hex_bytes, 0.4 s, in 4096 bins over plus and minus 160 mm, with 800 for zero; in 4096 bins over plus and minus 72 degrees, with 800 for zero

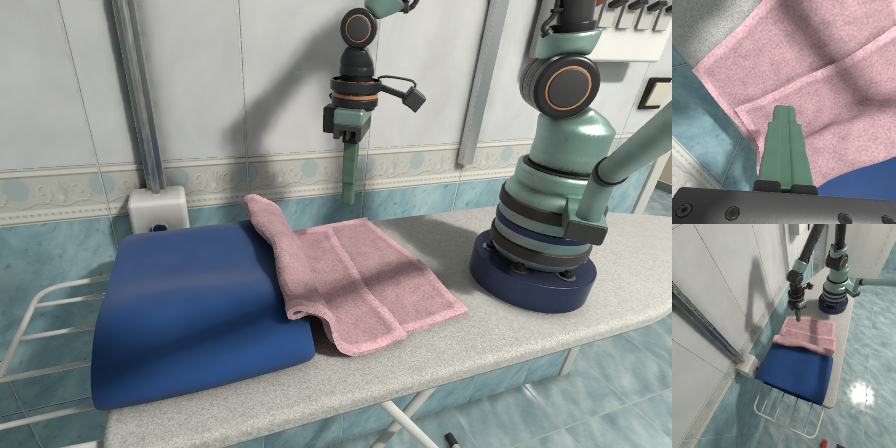R 32 249 560, 0 100 0, -23 0 -97, 0. Camera 1244, 2 47 88, 100 -5 0

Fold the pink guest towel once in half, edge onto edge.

8EA4219FA8037F86EBFFF
